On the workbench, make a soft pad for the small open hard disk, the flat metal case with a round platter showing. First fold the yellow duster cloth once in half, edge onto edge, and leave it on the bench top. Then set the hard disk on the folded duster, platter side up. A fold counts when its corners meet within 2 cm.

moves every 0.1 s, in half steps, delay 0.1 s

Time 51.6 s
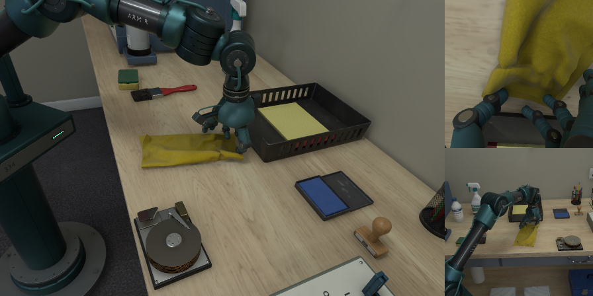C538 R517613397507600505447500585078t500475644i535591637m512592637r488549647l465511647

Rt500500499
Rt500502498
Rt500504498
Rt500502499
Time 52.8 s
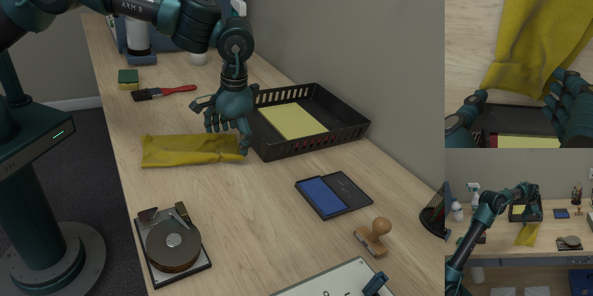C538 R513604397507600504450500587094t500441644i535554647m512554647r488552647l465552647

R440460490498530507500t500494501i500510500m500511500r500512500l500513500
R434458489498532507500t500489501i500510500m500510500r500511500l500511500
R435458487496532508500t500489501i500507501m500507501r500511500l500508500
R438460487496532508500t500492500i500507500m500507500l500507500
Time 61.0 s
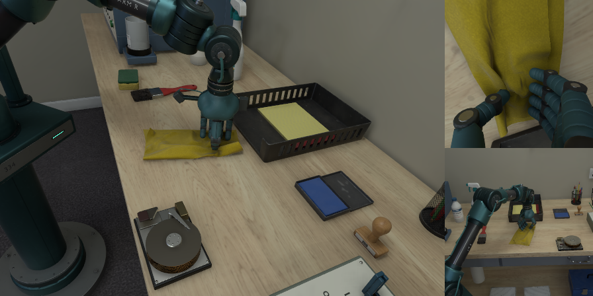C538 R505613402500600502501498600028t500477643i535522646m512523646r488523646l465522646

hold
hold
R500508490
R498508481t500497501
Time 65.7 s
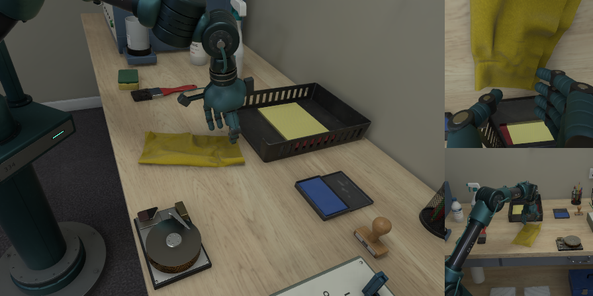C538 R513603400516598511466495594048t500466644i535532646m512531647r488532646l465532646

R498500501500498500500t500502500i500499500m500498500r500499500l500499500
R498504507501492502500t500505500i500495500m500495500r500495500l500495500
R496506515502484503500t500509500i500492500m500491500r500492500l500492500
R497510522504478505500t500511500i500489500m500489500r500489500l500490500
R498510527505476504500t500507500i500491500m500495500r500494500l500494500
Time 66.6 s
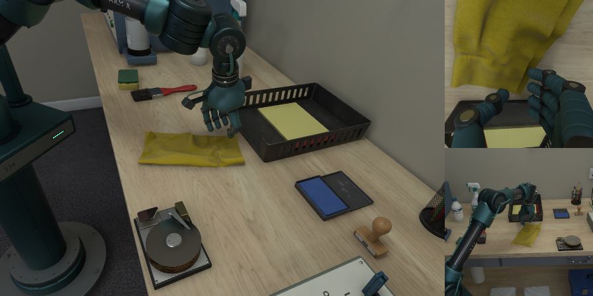C538 R511606407508598518445490583026t500476644i535521647m512520647r488521646l465522646

R498514511504486502500t500501500r500499500l500501500
R500518507t500507498i500496499m500497499r500497499l500498499
R501520504t500501500i500499500m500500499r500499500l500499500
R501520502t500501500m500499500l500500501
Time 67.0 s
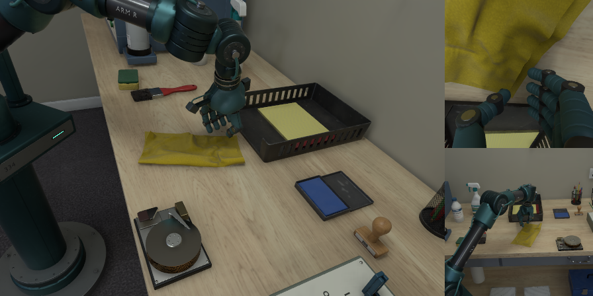C538 R511609409506598520439487578021t500480644i535519646m512518646r488519646l465521646

R503520500t500504499i500498500m500499500r500499500l500499500
R503518500t500499500i500500501m500501500r500500501l500498500
R503512500i500500501m500501500l500498500
Rt500498501i500501500
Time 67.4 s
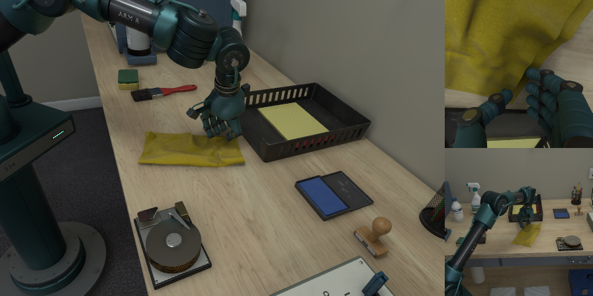C538 R512613409506598520439487578019t500481643i535518646m512518646r488519647l465519646

R500506500
hold
hold
R502506503499484498500t500494500i500505501m500504500r500503499l500504500
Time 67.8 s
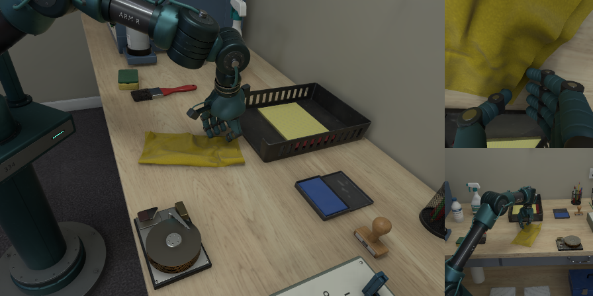C538 R512613409505598520439487578020t500480644i535519646m512518646r488519647l465519646

R502504506500470497500t500491500i500508501m500507500r500506499l500506500
R503504508499464496500t500490501i500509501r500505500
R502506506499466496500t500491501i500508501
R503506508500472497500t500492501
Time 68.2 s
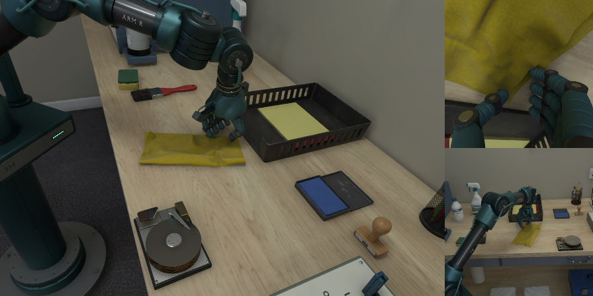C538 R512613411503598520423489563033t500474644i535525646m512524646r488524647l465524646

R504506505502480499500
hold
Rt500497500i500503501r500499500
Rt500503499i500499500m500499500r500498499l500499500
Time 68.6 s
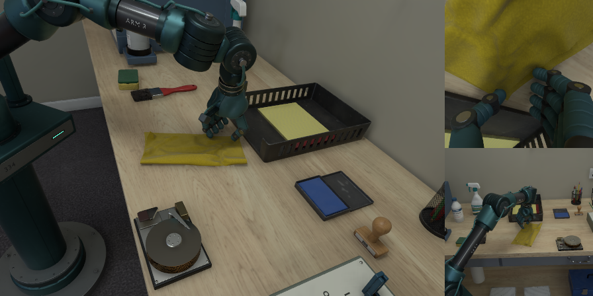C538 R512613411502598521418490556035t500471644i535527646m512525646r488524647l465525647

Rt500508499i500497500m500498500r500496499l500497500
Rt500511498i500496500m500496500r500496499l500496499
Rm500497499
Ri500496500m500497500r500497500l500497500
R500500500t500501500r500498500
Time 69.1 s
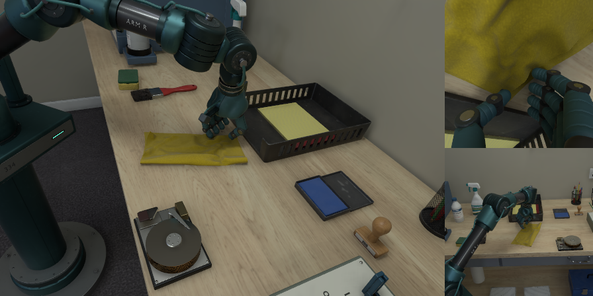C538 R512613411501598521418489556022t500480642i535526646m512521646r488520646l465521646

R500488500t500499501
R497474500t500498501
R488462501t500495502m500502501r500504501l500503501
R482456503t500493502i500502501m500504501r500506501l500505501
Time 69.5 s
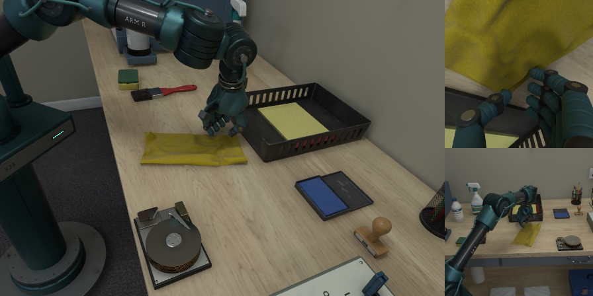C538 R511608411502598521418489556023t500479643i535523646m512521646r488519646l465520646

R482458503t500494501m500504500l500505500
R487470502
R493486500i500501500
hold
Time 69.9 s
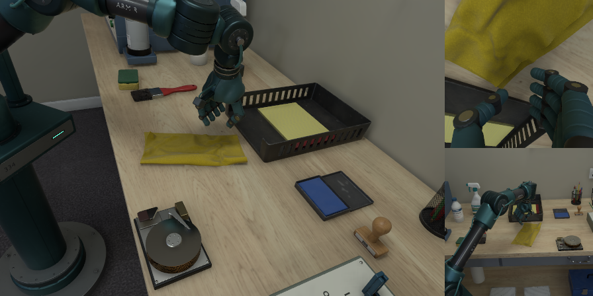C538 R509602412502598521418490556033t500474644i535524647m512524646r488524647l465525647

R498500501
hold
Rt500499500i500501500m500501500r500501500l500501500
R489498496498506501500t500495500i500504500m500505500r500505500l500504500
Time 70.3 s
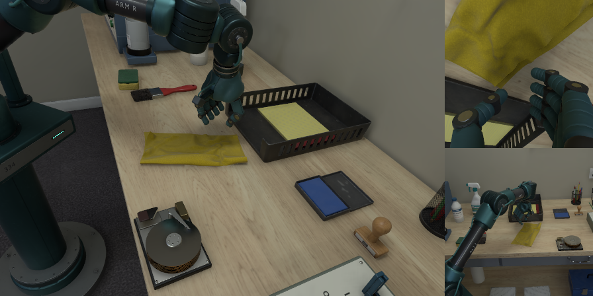C538 R509602412502598521418490556034t500473644i535525647m512525646r488524647l465525647

R476496488497514502500t500492500i500508500m500508500r500508500l500508500
R457492480494524502500t500489500i500510500m500510500r500511500l500510500
R442492473492532503500t500488500i500511500m500511500r500511500l500511500
R433490471491538504500t500487500i500512500m500512500r500512500l500512500
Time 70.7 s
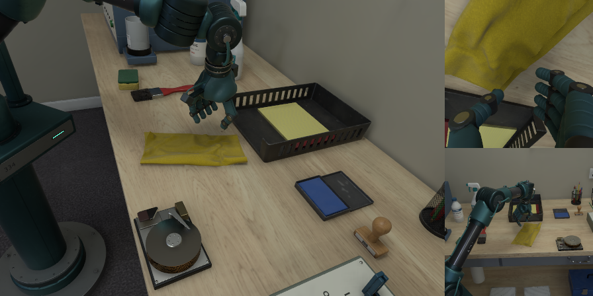C538 R501601408503598518428490568052t500465644i535535647m512535647r488535647l465535647

R433492468492538506500t500486500i500512500m500512500r500512500l500512500
R433490468492538506500t500486500i500512500m500512500r500512500l500512500
R432490469491538504500t500486500i500512500m500512500r500512500l500512500
R430490470491540504500t500486500i500512500m500512500r500512500l500512500
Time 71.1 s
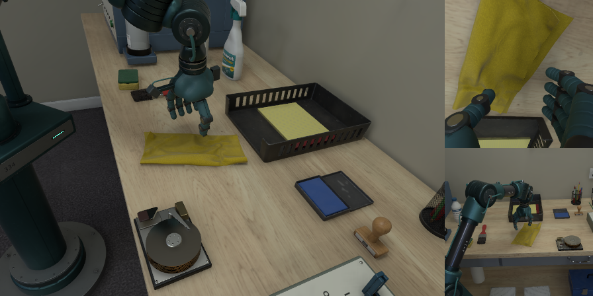C538 R487599402504599512449492585080t500451645i535549647m512549647r488549647l465549647

R432490469492540506500t500486500i500512500m500511500r500511500l500511500
R434490469492538506500t500487500i500511500m500511500r500511500l500511500
R432490469492538506500t500486500i500511500m500510500r500511500l500511500
R433492471492538506500t500489500i500511499m500508500r500511499l500511499
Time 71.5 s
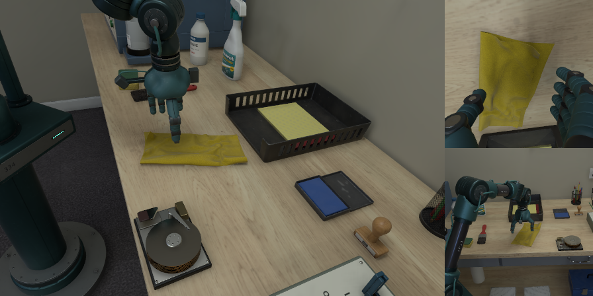C538 R474597395503600505474495596108t500437645i535563647m512563647r488563647l465563647

R437492470492538506500m500508499
R449492476494530505500t500494500m500505500l500504500
R461494482495522504500t500495499m500503500r500502500l500502500
R477496490497512502500
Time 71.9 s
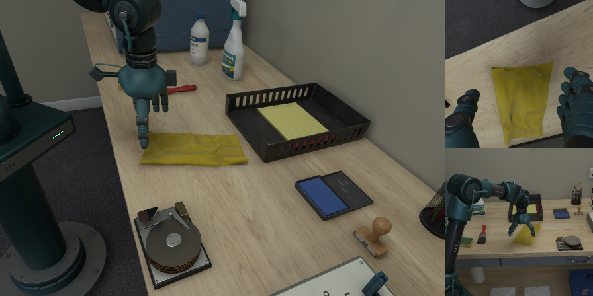C538 R463596390501600501496499600124t500429645i535571646m512571647r488571646l465571647

hold
hold
Rt500499500
hold
R503502500500498500500t500504500i500497500m500497500r500497500l500497500
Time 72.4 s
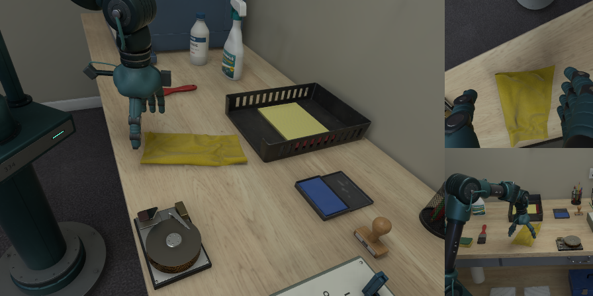C538 R462596389500600500497500600126t500426644i535571646m512571647r488571647l465571647

R511508502502494496500t500507500i500493500m500494500r500494500l500493500
R521514502505486494500t500510500i500490500m500491500r500491500l500491500
R531522502507478490500t500510500i500490500m500490500r500490500l500490500
R538526501509474486500t500509500i500490500m500490500r500489500l500490500
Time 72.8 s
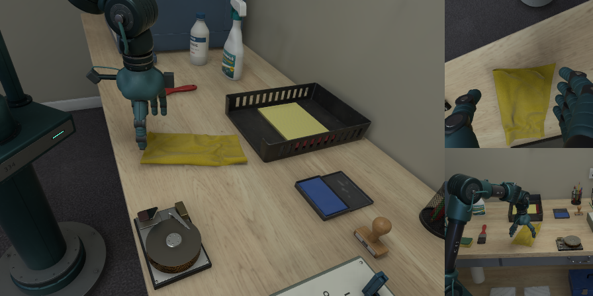C538 R466598390504600503489497599108t500436645i535561647m512561647r488562647l465561647

R540528503511470484500t500507500i500495500m500490500r500490500l500490500
R540530503511470484500t500506500i500495500m500496500r500496500l500495500
R541530502511472484500t500506500i500496500m500496500r500496500l500496500
R537524502509474486500t500500501m500499500r500498500
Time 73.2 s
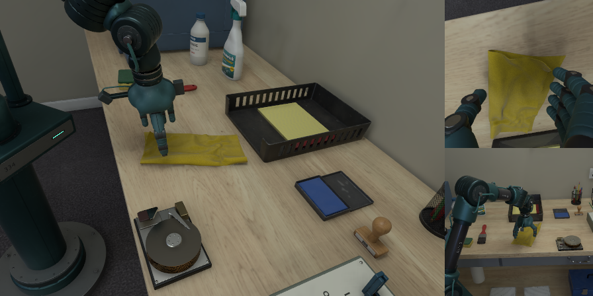C538 R474604391513598512469493595093t500442645i535554647m512554647r488554647l465553647

R528518501509480488500t500497499i500499500m500500499r500500499l500499500
R518512501507486492500t500500499i500499500m500499500r500499500
Rt500505499
R503502500t500509500i500496500m500497500r500496500l500497500
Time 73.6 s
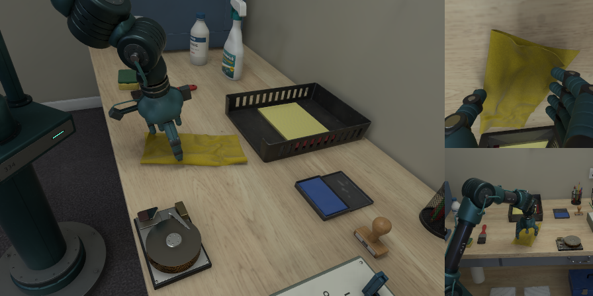C538 R478607391516597518458491590092t500442645i535552647m512552647r488552647l465552647

Rt500502500i500499500m500499500r500499500l500499500
Rt500501500i500501500r500501500l500501500
Rt500499500i500503500m500502500r500503500
R500508500500498500500t500498500i500504500m500503500r500504500l500503500
R500516500499496498500
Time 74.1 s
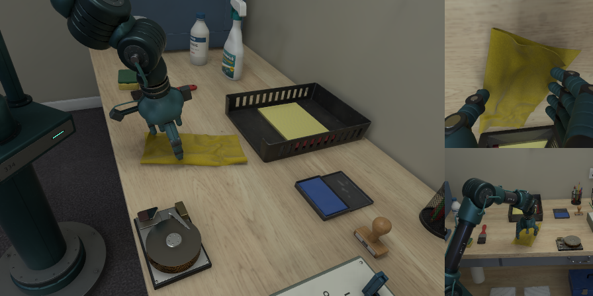C538 R478607391517597518458491590089t500445645i535553647m512552647r488553647l465552647

R498522501l500502500
R495520504499498498500
R492516506
R493510508
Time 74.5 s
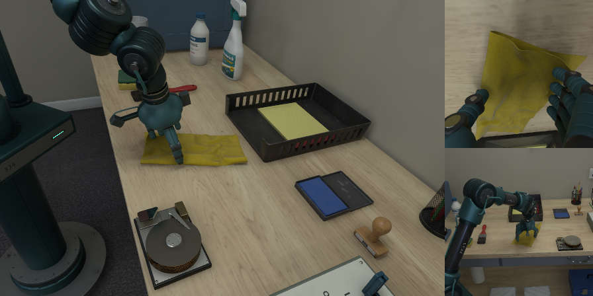C538 R478611392517597518456492589092t500444645i535554647m512554647r488554647l465554647

R492508509
R490508507
hold
R497504502
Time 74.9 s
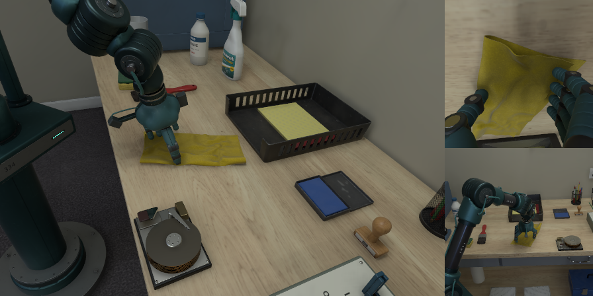C538 R476612393518597517456492590093t500443645i535554647m512554647r488554647l465554647

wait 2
Rt500501500
hold
Rt500500499i500501500m500502500r500501500l500501500
R498504504501498502500t500496500i500505500m500505500r500505500l500505500
R496504505500496500500t500491499i500510500m500508500r500508500l500508500
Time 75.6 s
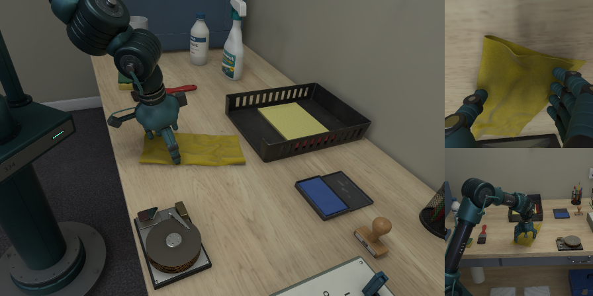C538 R476612393517597517456492589095t500442644i535555647m512556647r488556647l465555647

R495504506t500488500i500514500m500510500r500510500l500511500
R495502506500498500500t500488499i500513499m500508500
R495502506500496500500t500489499i500510499
R495502506t500491498i500506499r500502500
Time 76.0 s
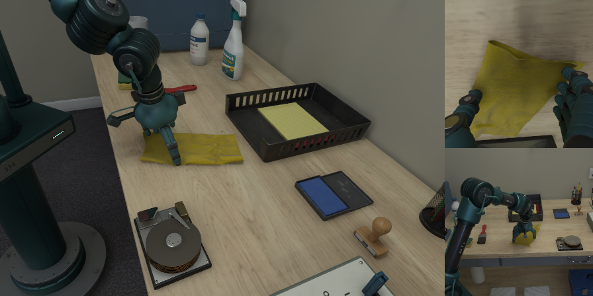C538 R475613394517597517454493588115t500432644i535570646m512566647r488565647l465566647

R495502506500498500500i500499500
R496502505500498500500t500496499i500495500
R498500504t500499500
R498500501i500497500
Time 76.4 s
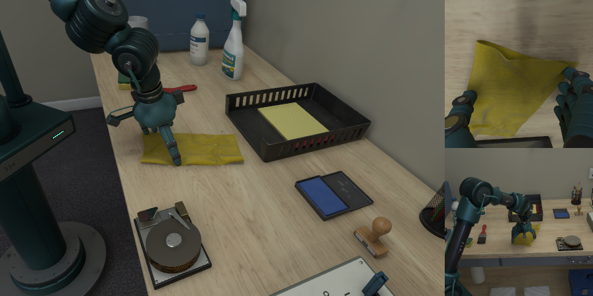C538 R474613395517597517452493588122t500427643i535568646m512566647r488566647l465566647

Rt500502501
Rt500503502
Rt500504502
R500494500t500504502
R500484503t500505502
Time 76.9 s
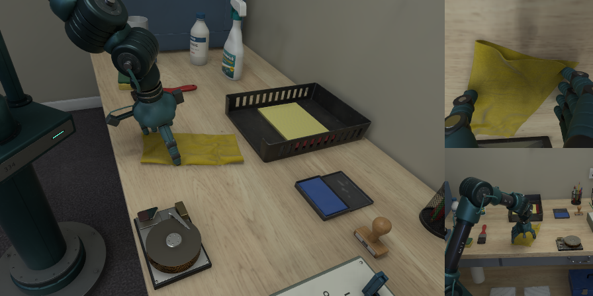C538 R474612395517597517452493588120t500429644i535567646m512566647r488566647l465566647

R500476503t500504501
R500474503t500502500
R501480502
R501488502
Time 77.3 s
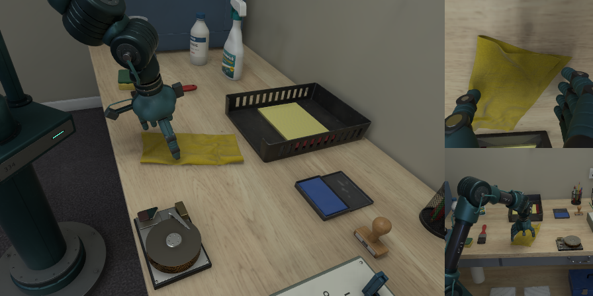C538 R474608396517597517452493588116t500432645i535567646m512566647r488566647l465566647

hold
hold
hold
R498500497500506500500t500503500i500495501m500497500r500497500l500497500
R494500495500514500500t500506500i500492501m500493500r500493500l500494500
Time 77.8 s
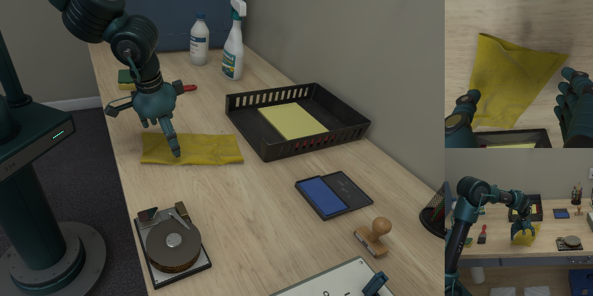C538 R474607396517597517453493588115t500432645i535566646m512565647r488566647l465565647

R491500492500524500500t500509500i500489500m500491500r500490500l500491500
R488502491503530500500t500510500i500489500m500490500r500489500l500490500
R487502490503534500500i500489500m500489500r500489500l500489500
R487500490501536502500t500506500i500489500m500489500r500489500l500489500
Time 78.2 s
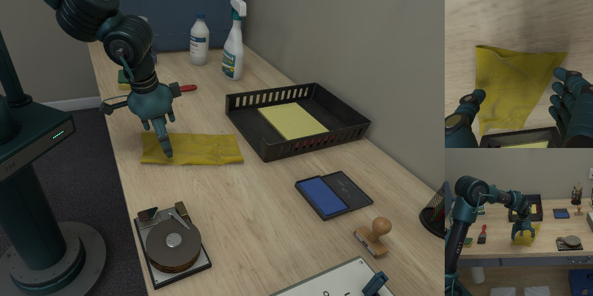C538 R472608394520597514471492595094t500442645i535553647m512554647r488553647l465554647

R487500490501536502500t500506500i500489500m500489500r500489500l500489500
R487500490501536502500t500507499i500489500m500489500r500489500l500489500
R487500490501536502500t500509499i500495500m500490500r500495500l500490500
R487500490501536502500t500510500i500495500m500495500r500495500l500495500
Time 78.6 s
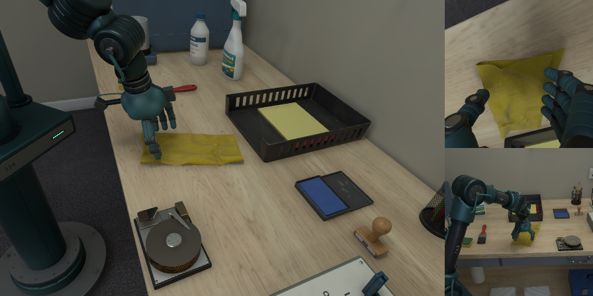C538 R469607392522597510496491600075t500448645i535541647m512541647r488541647l465541647

R487500490500534500500t500510500i500496500m500496500r500496500l500496500
R488500491500530500500t500511500m500498500r500496500
R492500493500524500500t500504500m500497500l500497500
R494500495501518502500t500499500m500499500l500499500
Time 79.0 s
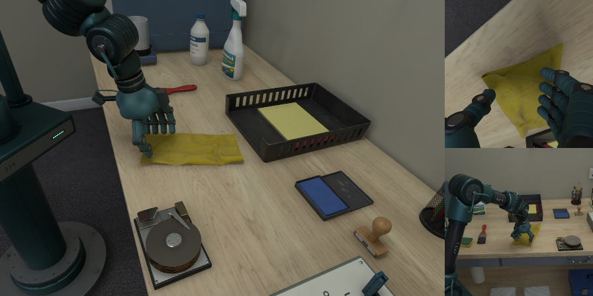C538 R467607390524597505517490598062t500457645i535537647m512537647r488538647l465537647

Rt500501500
R499500498500504500500t500501500
Rt500510499i500496500m500497500r500496500l500497500
Rt500501500i500500499m500501500r500499500l500500499
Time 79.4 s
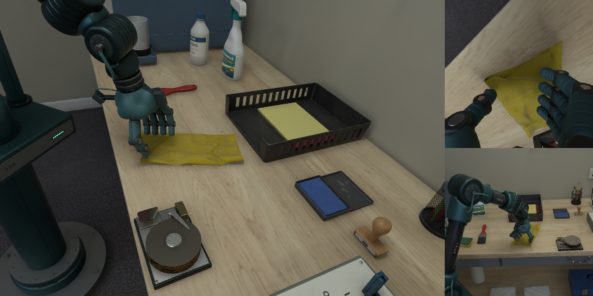C538 R467607389524597505522490597060t500458645i535536647m512536647r488537647l465536647

Rt500503500i500501500m500501500l500501500
R500504500i500502500r500501500
R500512500503498500500r500501500l500501500
R499518498
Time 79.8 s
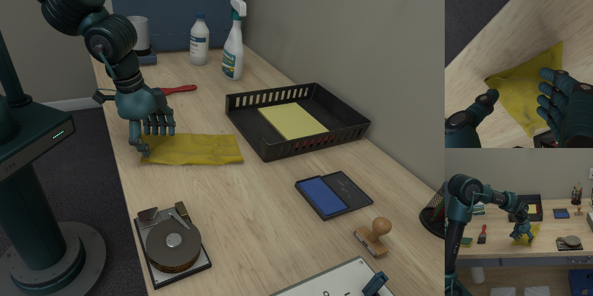C538 R467608389524597505522490597058t500460645i535537647m512537647r488536647l465537647

R500518497
R502518499500498500500
R502518499503498500500
R499514498503498500500
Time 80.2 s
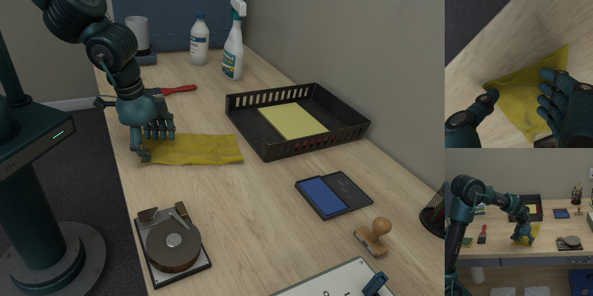C538 R467612389523597507521488597058t500461645i535537647m512537647r488536647l465537647

hold
hold
R500508503t500499500
hold
Rt500498500
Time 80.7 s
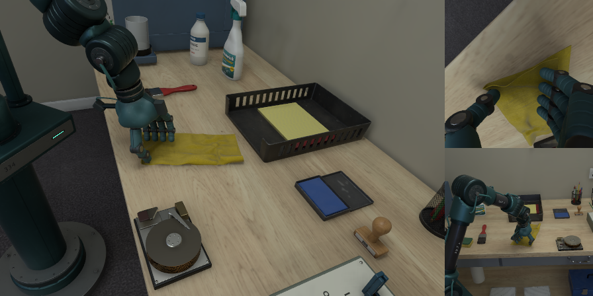C538 R467612389523597506520489597057t500462644i535537647m512537647r488536647l465537647

R500506503500500500500
R500506503497500500500
hold
hold
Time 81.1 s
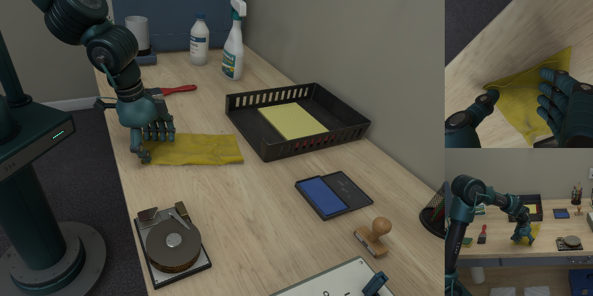C538 R467612389523597505520490598058t500461644i535537646m512537647r488536647l465537647

hold
R500504503499496498500t500495501i500504501m500504500r500504500l500504500
R498504507499492498500t500491501i500509501m500507500r500508500l500507500
R496504508499490498500t500487500i500514500m500509500r500510500l500509500
